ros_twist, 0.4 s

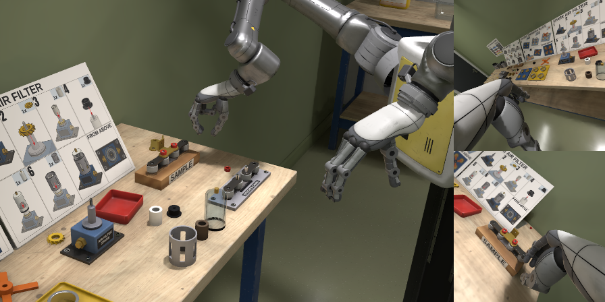R 525 -327 101, 7 -5 -100, 83 -55 9, 20, tips 16 33 134, 25 69 135, 7 69 135, -11 43 71. L 479 304 276, 0 0 -100, -100 0 0, 104, tips 9 10 133, 25 -112 135, 6 -113 135, -11 -113 131. Base. Camera 1016 1026 745, -34 -83 -44, -93 35 6

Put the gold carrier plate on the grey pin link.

right_twist: {linear: {x: 0.119, y: -0.185, z: -0.015}, angular: {x: 0.04, y: 0.07, z: 0.37}}
right_gripper: {position: 0.022}
right_thumb: {thumb_x: 0.000, thumb_y: 0.000, thumb_z: 0.000}
right_index: {index_x: 0.000, index_y: 0.000, index_z: 0.000}
right_middle: {middle_x: 0.000, middle_y: 0.000, middle_z: 0.000}
right_ring: {ring_x: 0.000, ring_y: 0.000, ring_z: 0.000}
left_twist: {linear: {x: 0.000, y: 0.000, z: 0.000}, angular: {x: 0.00, y: 0.00, z: 0.00}}
left_gripper: {position: 0.104}
left_thumb: {thumb_x: 0.000, thumb_y: 0.000, thumb_z: 0.000}
left_index: {index_x: 0.000, index_y: 0.000, index_z: 0.000}
left_middle: {middle_x: 0.000, middle_y: 0.000, middle_z: 0.000}
left_ring: {ring_x: 0.000, ring_y: 0.000, ring_z: 0.000}
cmd_vel: {linear: {x: 0.000, y: 0.000}, angular: {z: 0.000}}
